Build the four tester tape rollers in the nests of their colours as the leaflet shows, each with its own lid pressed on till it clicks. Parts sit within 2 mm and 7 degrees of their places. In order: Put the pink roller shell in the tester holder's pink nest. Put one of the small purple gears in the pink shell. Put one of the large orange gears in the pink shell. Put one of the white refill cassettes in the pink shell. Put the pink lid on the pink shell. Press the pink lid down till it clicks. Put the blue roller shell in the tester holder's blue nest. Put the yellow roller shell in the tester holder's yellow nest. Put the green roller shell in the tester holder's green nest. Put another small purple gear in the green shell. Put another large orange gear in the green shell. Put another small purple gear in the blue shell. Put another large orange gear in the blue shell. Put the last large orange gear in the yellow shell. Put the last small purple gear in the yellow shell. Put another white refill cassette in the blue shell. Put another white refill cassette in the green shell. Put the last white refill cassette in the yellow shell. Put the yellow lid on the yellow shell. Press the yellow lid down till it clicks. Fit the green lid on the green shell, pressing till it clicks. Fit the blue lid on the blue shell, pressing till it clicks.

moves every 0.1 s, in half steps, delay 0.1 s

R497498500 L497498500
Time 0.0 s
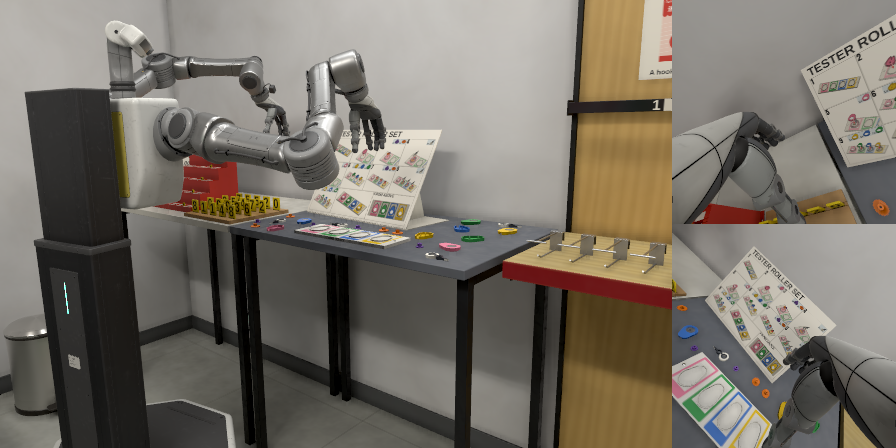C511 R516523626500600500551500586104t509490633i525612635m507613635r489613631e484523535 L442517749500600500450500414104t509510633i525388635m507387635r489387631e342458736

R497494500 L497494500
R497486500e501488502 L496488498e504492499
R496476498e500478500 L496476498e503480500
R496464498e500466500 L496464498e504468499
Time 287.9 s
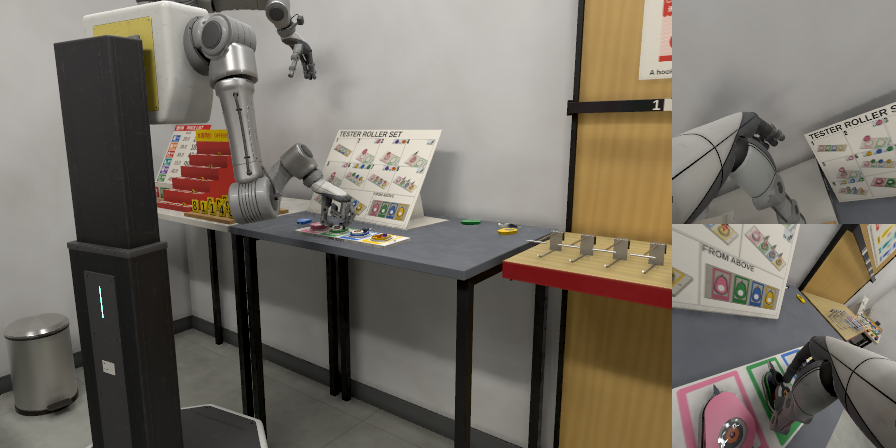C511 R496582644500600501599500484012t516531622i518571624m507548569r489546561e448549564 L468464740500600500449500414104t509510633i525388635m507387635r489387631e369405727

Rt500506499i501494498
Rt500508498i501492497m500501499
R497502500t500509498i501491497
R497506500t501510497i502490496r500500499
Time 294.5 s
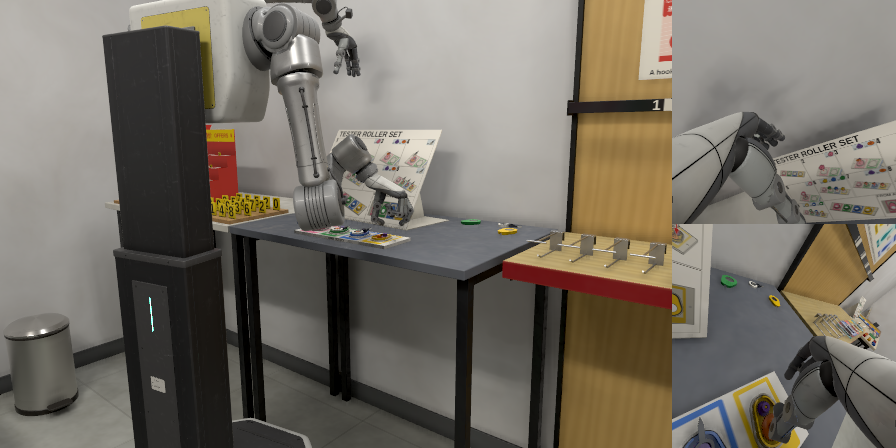C511 R536576616500600500599500483023t515523622i517578624m506547580r489543571e487549540 L509464715500600500450500414104t509510633i525388635m507387635r489387631e407405704

B499476500
hold
hold
hold
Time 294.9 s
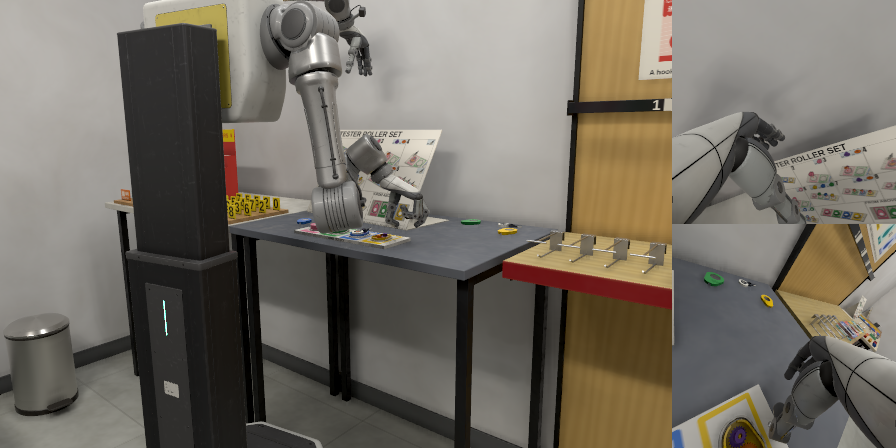C511 R544577612500600500599500483023t515523622i517578624m506547580r489543571e496549534 L517464710499600500450500414104t509510633i525388635m507387635r489387631e416405698

hold
hold
hold
hold
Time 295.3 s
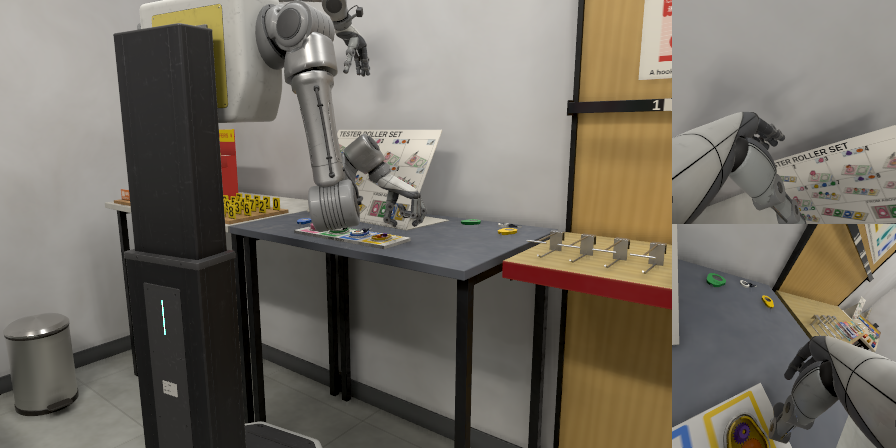C511 R543576612500600500599500483023t515523622i517578624m506547580r489543571e496549534 L516465711500600500450500414104t509510633i525388635m507387635r489387631e416405698

hold
hold
hold
hold
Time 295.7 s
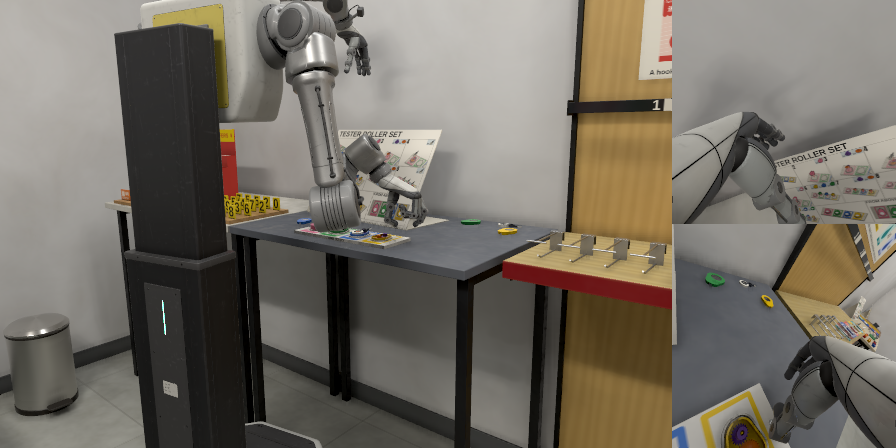C511 R543576612500600500599500483023t515523622i517578624m506547580r489543571e496549534 L516464711500600500450500414104t509510633i525388635m507387635r489387631e416405698

R507496503502498499500t500498500i500502500
R520492508503494500500
R540486518504486499500
R561482530509478499500
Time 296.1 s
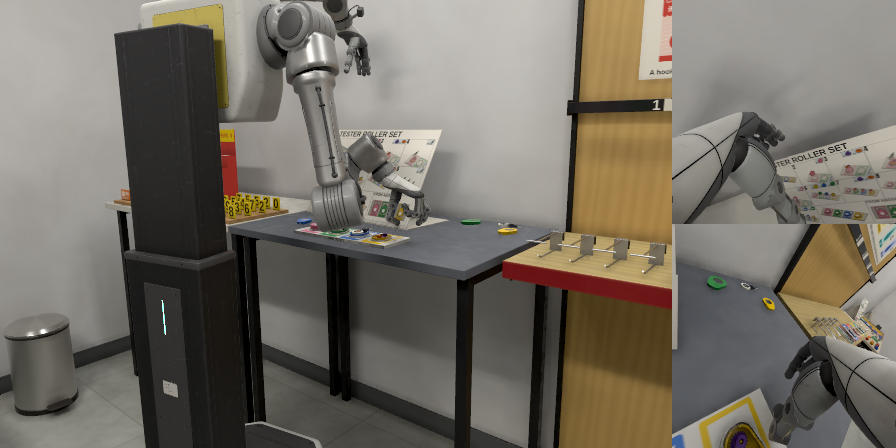C511 R546576613500600501599500486025t515522622i517580624m506547580r489543571e497549534 L516464711500600500450500414104t509510633i525388635m507387635r489387631e416405698

R584478541512472499500e577482501
R598476547514470499500e588476503
R608478550514472499500
R608482550514478499500
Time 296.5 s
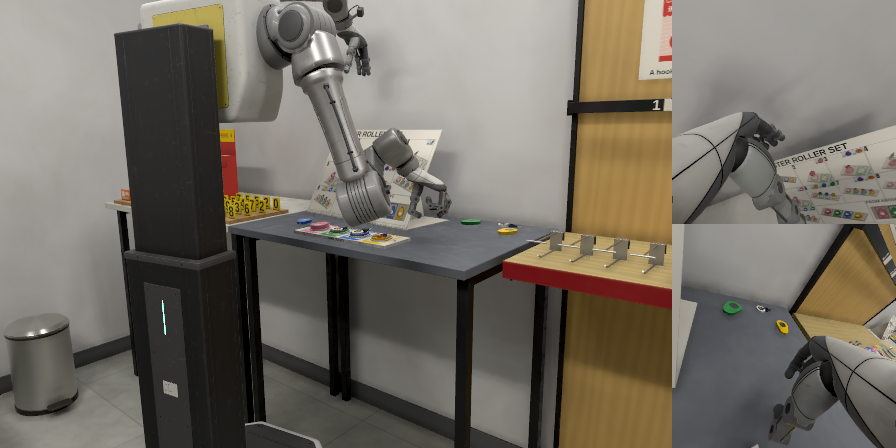C511 R564572623499600508600501505026t515522622i517580624m506547580r489543571e511546535 L516465711500600500450500414104t509510633i525388635m507387635r489387631e416405698

R608486550517488500500
R609492552517496500500e563478539
R609498552517500500500e560476546
R609502552514500499500
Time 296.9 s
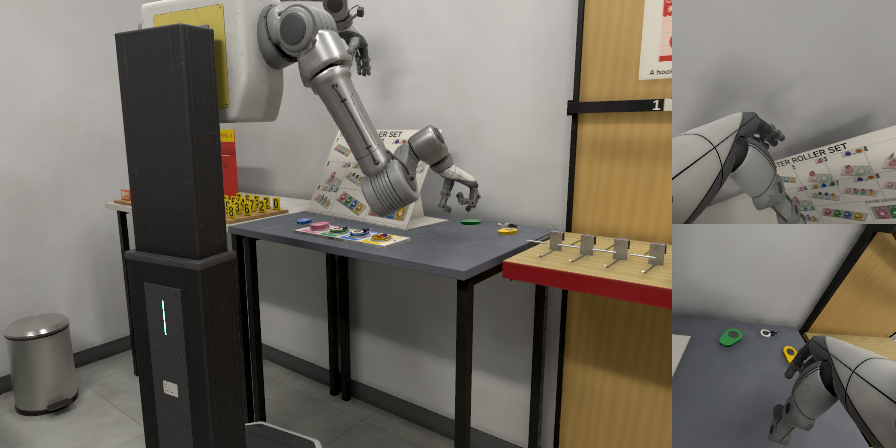C511 R587570634497598518599501513026t515522622i517580624m506547580r489543571e526541541 L516464711500600500450500414104t509510633i525388635m506387635r489387631e416405698

R608506550514496499500
R606512552514492499500
R605516550517490500500
R603520547517488500500
